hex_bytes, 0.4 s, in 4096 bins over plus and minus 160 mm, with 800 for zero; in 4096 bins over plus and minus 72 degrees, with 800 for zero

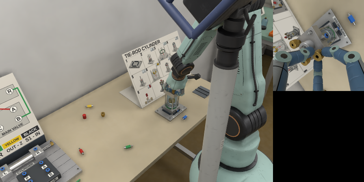R 175 752 993, 0 88 48, -40 44 -81, 17, tips 0 -17 146, 14 7 145, -15 7 146. Base. Camera 916, 0 61 79, 100 0 0

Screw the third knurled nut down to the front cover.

7FB7FE8038027FBD48FCF80080080081280B8047FF7F47FA800800800
